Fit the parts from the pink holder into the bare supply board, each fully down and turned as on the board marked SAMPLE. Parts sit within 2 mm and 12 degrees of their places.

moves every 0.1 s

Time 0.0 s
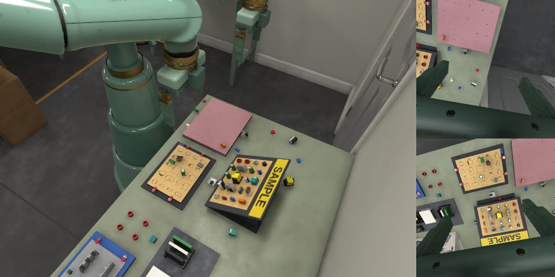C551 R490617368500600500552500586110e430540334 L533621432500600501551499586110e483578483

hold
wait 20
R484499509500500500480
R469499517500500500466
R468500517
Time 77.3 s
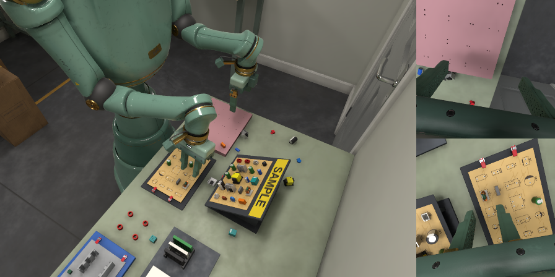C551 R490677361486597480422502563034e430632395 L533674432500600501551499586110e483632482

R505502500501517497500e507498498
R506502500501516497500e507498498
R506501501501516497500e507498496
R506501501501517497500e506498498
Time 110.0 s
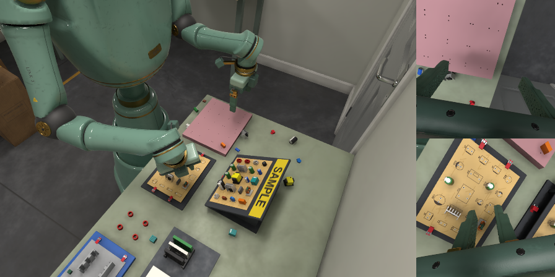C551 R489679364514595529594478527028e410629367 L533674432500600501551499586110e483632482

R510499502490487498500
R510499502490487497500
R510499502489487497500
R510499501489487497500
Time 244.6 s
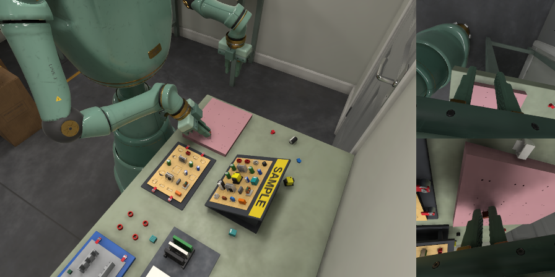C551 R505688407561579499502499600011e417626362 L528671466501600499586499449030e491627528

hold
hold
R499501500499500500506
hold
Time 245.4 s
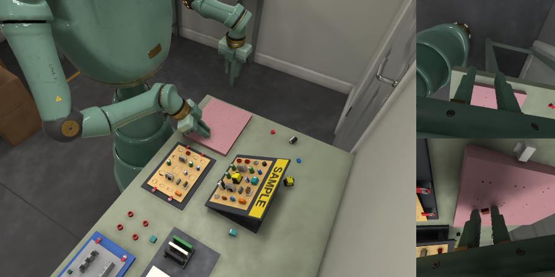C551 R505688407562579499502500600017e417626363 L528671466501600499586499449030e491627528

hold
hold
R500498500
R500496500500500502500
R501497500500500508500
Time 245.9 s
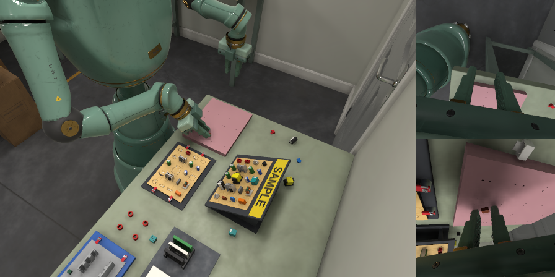C551 R505688407561580499502500600017e417626362 L528671466501600499586499449030e491627528

R502499500501500514500
R502500500501500517500
R501499501500500517500e526497503
R501499501500500518500
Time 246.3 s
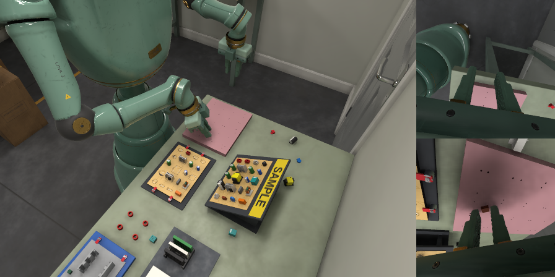C551 R505687407541591499502500600017e426625363 L528671466501600500586499449030e491627528

R502499500500500518500
R502499500500500518500
R502499500500500518500
R501499500500500517500
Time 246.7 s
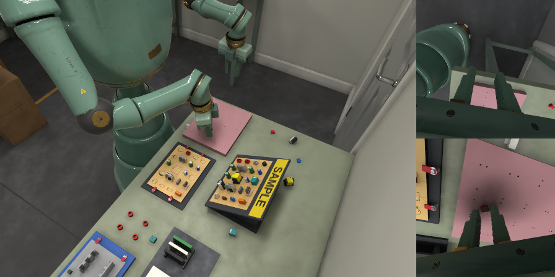C551 R506687407515599500502500600017e437623367 L528671466501600500586499449030e491627528

R501499500500500516500
R501500500500500510500
R500502500
hold
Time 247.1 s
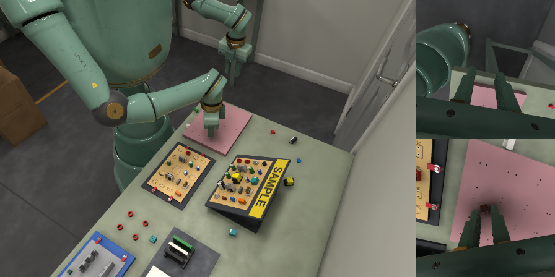C551 R507688407500600500502500600017e444622371 L528671466501600499586499449030e491627528

hold
hold
R500500499500501493500
R499500499500501486500
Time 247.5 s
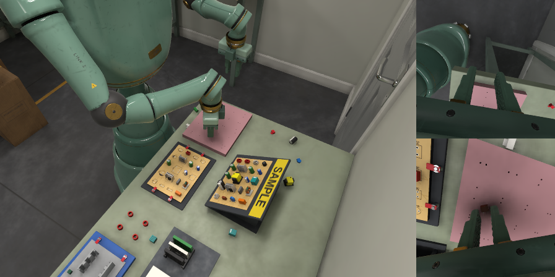C551 R507688407504600500502500600017e442622370 L528671466500600499586499449030e491627528

R498499500500500482500
R499500501499500482500
R500500501499500482500
R500499500500500482500
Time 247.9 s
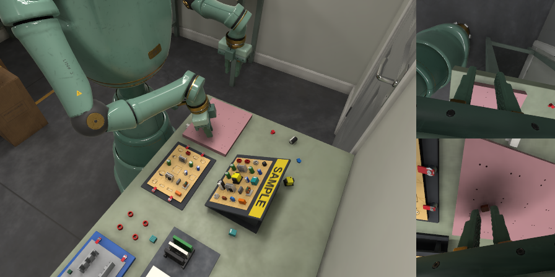C551 R506688407530595499503501600017e431625365 L528671466501600499586499449030e491627528

R499499500500500482500
R498499500500500482500
R498500500500501482500
R499500500500501482500
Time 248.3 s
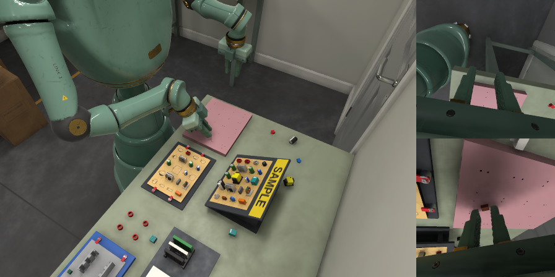C551 R506687407555584498503500600017e420626363 L528671466501600499586499449030e491627528

R500499500500500482500e480501499
R499499500499500482500e481502501
R499499500499500484500
R499499500500500487500
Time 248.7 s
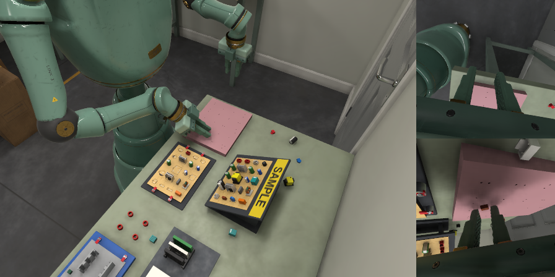C551 R506687407574567498503500600017e412627364 L528671466501600499586499449030e491627528

R499499500500500490500
R499500500500500493500
hold
hold
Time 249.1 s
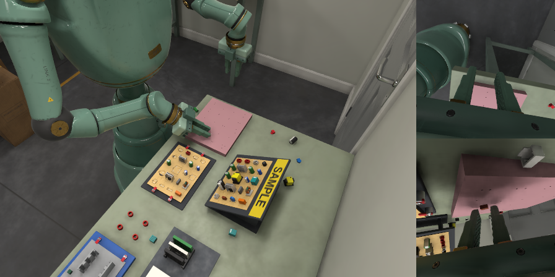C551 R505687407581559498503499600017e409628365 L528671466501600499586499449030e491627528

hold
R500501499
R500502499500499499500
hold
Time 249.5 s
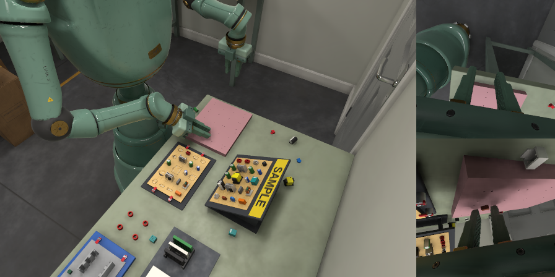C551 R505688407581559498502499600017e409628365 L528671466501600499586499449030e491627528

R500501500
R501501500
R501501500499499500500
hold
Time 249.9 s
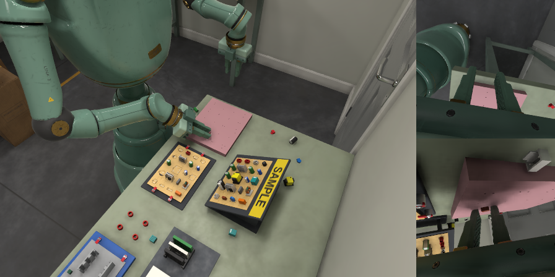C551 R506688407581559499502500600017e409628365 L528671466501600499586499449030e491627528

R500500500500500500500
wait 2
R500499500500500500496
hold
R499500500500500500496
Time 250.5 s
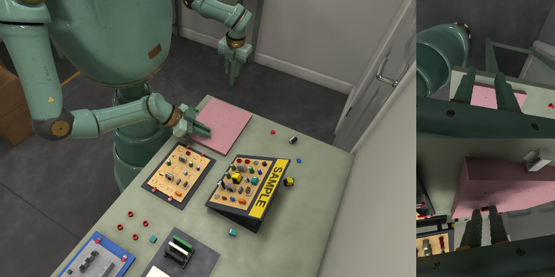C551 R506688407581559499502500600013e409628365 L528671466501600499586499449030e491627528

R499500500500500500497
R500500500500500500497
R500500500
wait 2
R500494500
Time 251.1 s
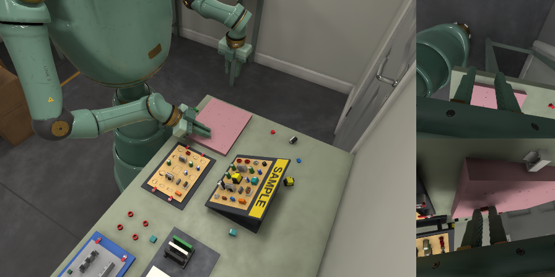C551 R506688407581559499502500600011e409628365 L528671466501600499586499449030e491627528

R500489501501501501500
R500492501505505503500
R500497501509509505500
R500499502511511506500
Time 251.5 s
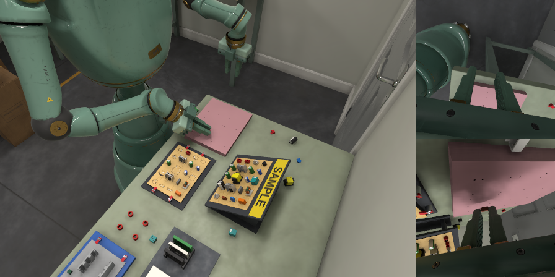C551 R506685407578563497511491599011e408628366 L528671466501600499586499449030e491627528

R500499502512512507500
R500499502512512507500e503502506
R500499501511511506500
R500500501511511506500
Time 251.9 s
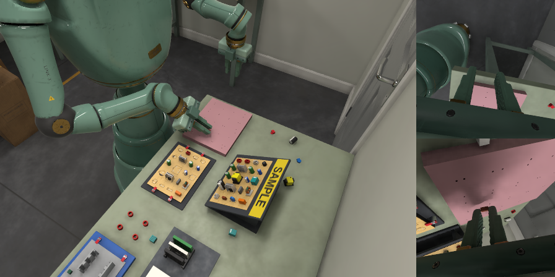C551 R506685408571571496530476592011e409630369 L528671466501600499586499449030e491627528

R499500501512511507500
R499500502512512507500
R499499502511512507500
R499499502511511507500
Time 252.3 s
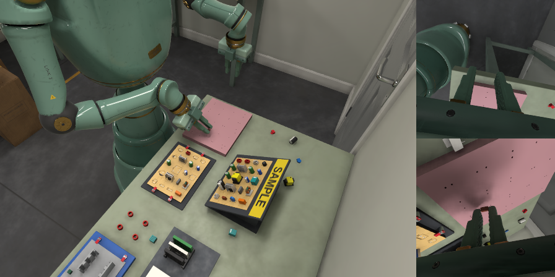C551 R506684408562578498548464580011e409631373 L528671466501600499586499449030e491627528

R499500502511511506500
R500500501511511506500
R500499501511511507500
R499499502512512507500e503502506
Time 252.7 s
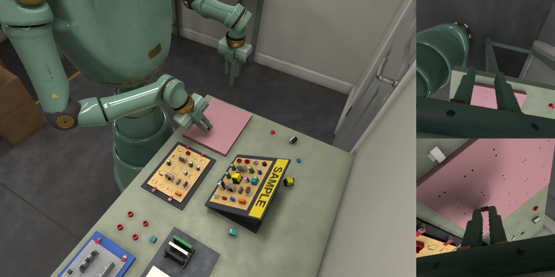C551 R506684409554584502565457563011e410632377 L528671466501600499586499449030e491627528

R499500502512512506500
R499500502511511506500
R499500501511511507500
R499500501512511507500
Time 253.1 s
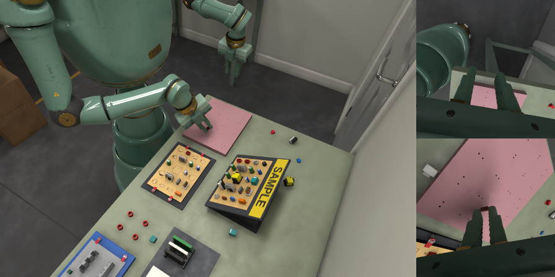C551 R505685409546588509578455542011e411633380 L528671466501600499586499449030e491627528

R500500502512512507500
R500500501511512506500
R500500501511511506500
R499500501511511507500
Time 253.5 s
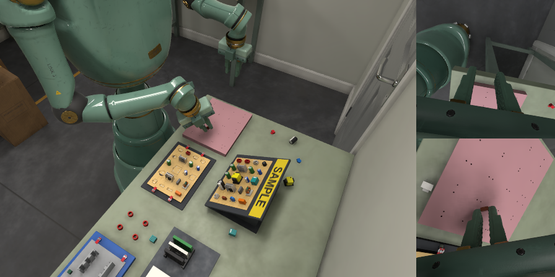C551 R505685410540590517588457520011e412634383 L528671466501600499586499449030e491627528

R499499502512511507500
R499499502512511506500e503500503
R499500501511512506500e502500502
R499500501511512507500
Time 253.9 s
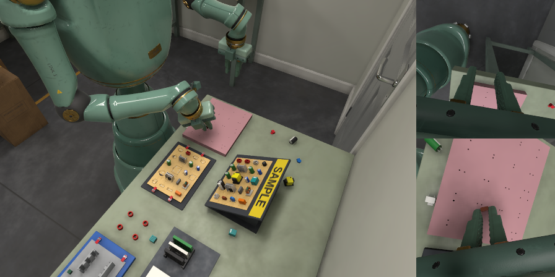C551 R505685410535590526594465496011e413634385 L528671466501600499586499449030e491627528

R499500502512511507500
R499500502512511506500
R499501502511511506500
R499500502511511507500
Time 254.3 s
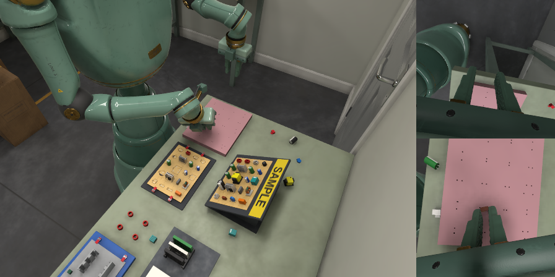C551 R505685411531588537594477475011e414634387 L528671466501600499586499449030e491627528

R499499501512511507500
R499499501512512506500
R499500501511512506500
R498500502511511507500
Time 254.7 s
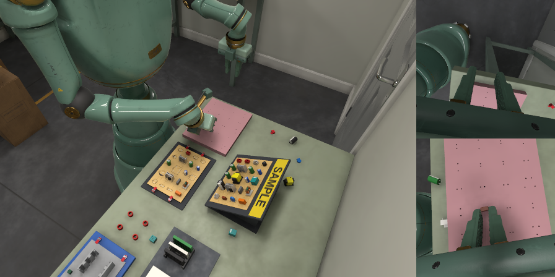C551 R504685411530583546589492456011e415634389 L528671466501600499586499449030e491627528

R499500502511510506500
R500504501507506503500
R499508500502502501500
R499506500
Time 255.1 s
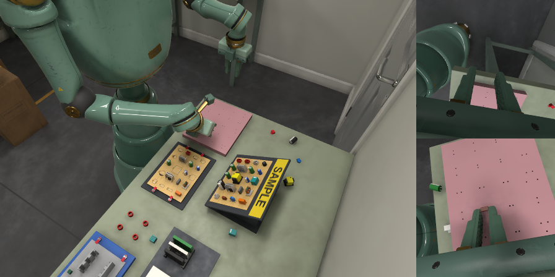C551 R504687411530580551586500449011e415634390 L528671466501600499586499449030e491627528

hold
R500500500
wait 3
R500501499
hold
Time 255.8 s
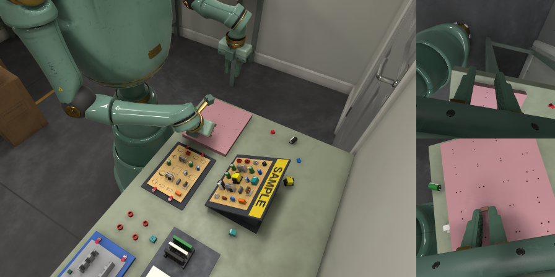C551 R504688411530581551586500449011e415634390 L528671466501600499586499449030e491627528

hold
R500501500
hold
R500501501
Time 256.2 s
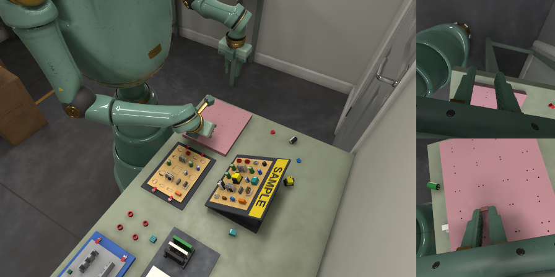C551 R504689411530581551586500449011e415634390 L528671466501600499586499449030e491627528

R500501500
R500501500
hold
hold
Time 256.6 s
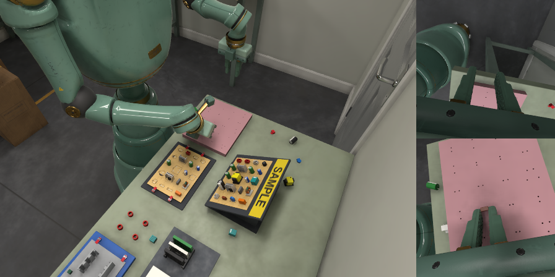C551 R504689411530581551586500449011e415634390 L528671466501600499586499449030e491627528

R500500500500500500505
hold
hold
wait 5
R500498500
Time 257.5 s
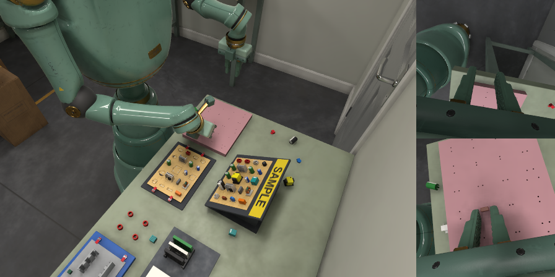C551 R504689411530581551586500449016e416634390 L528671466501600499586499449030e491627528

R500498500499500501500
R500498501496500503500
R501498503492500505500
R502498504489500506500
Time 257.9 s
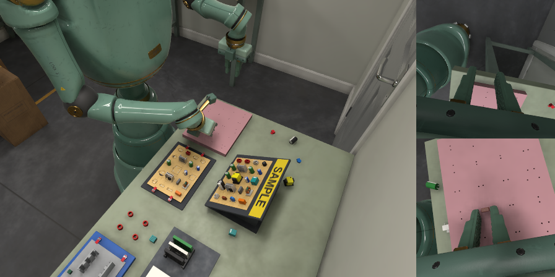C551 R504688412527585546586500449016e417634391 L528671466501600499586499449030e491627528

R503498503489500506500
R502498503489501506500
R501498503490500506500
R500500502494500504500
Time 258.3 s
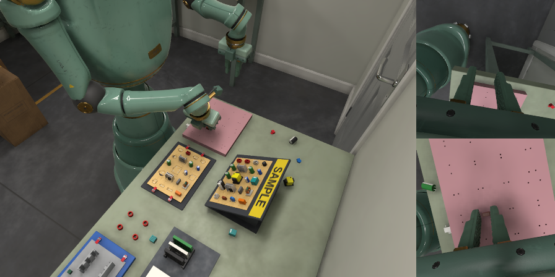C551 R505688413519593531586500448016e422634394 L528671466501600499586499449030e491627528

R500503502
hold
hold
hold
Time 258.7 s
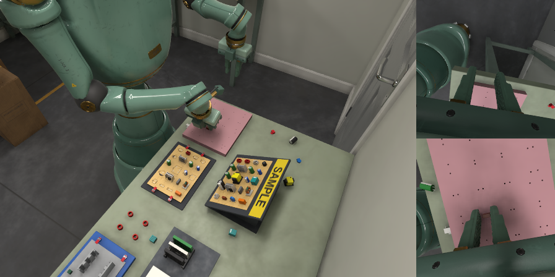C551 R505688414518594530586500448016e423634395 L528671466501600499586499449030e491627528

R500501500499500500500
R500502499
hold
R499501500
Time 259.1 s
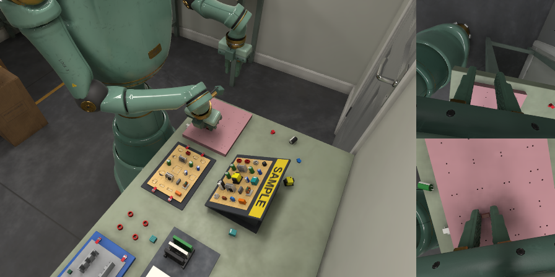C551 R505689413518594529586500448016e423634395 L528671466501600499586499449030e491627528

hold
R500500500
R500500500500499500495
hold
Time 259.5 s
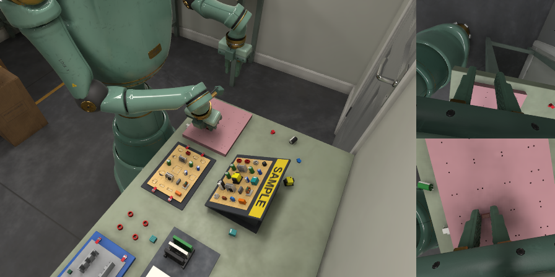C551 R505689413517594529586500449012e423634395 L528671466501600499586499449030e491627528

hold
R500499500500500500497
hold
R500499500500501500497
R500500500500501500497
R500500500500500500497
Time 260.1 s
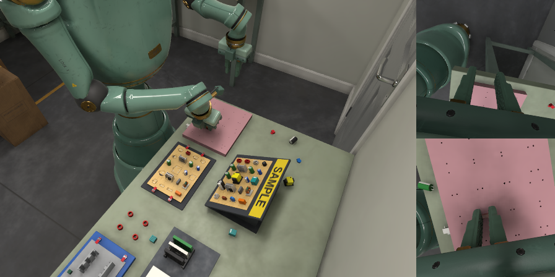C551 R505689413518594529586500448011e423634395 L528671466501600499586499449030e491627528

R500500500500499500497
R500500500500500499497
hold
R499499500500500500500
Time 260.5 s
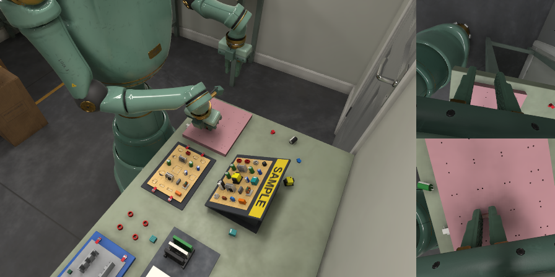C551 R505689413518594529586499448011e423634395 L528671466501600499586499449030e491627528

hold
R500500500
R500498500
R500484500
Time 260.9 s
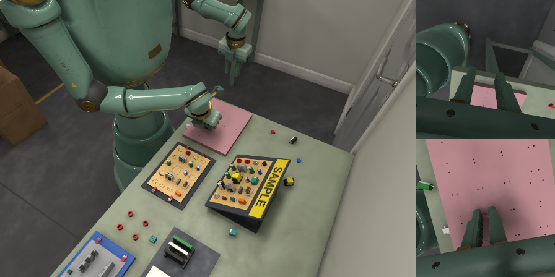C551 R505689413518594529586500449011e423634395 L528671466501600499586499449030e491627528

R499472498
R492478486
R484491473
R480498467e481501480
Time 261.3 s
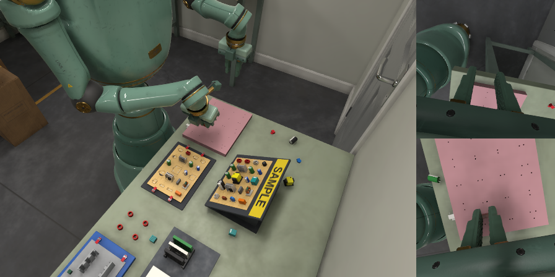C551 R502680407518594529586499449011e419634393 L528671466501600499586499449030e491627528

R479500467500500500497
R479500469
R479499469500500501500
R479499468
